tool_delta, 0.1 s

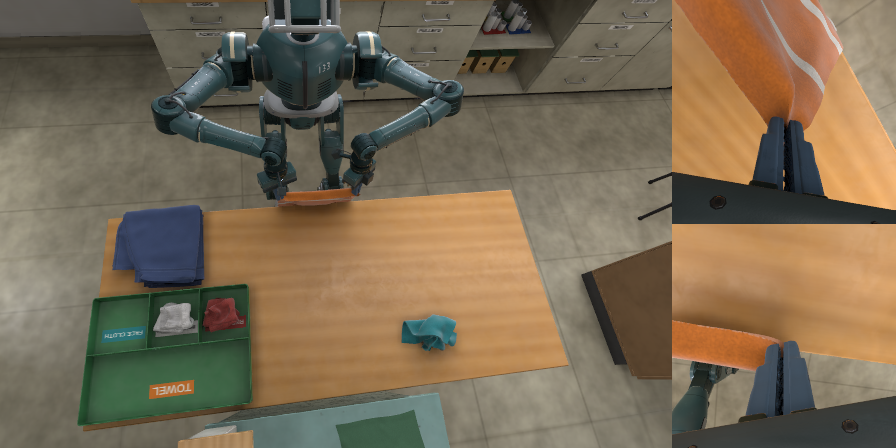R -97 1093 550, 2 99 -15, -88 -6 -48, 2. L 156 1093 580, 2 99 -15, 66 10 74, 4. Base. Camera 1323, 7 92 38, 100 -8 0

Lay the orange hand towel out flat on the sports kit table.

R518509511500501500498 L484487511500499500500 B500500500
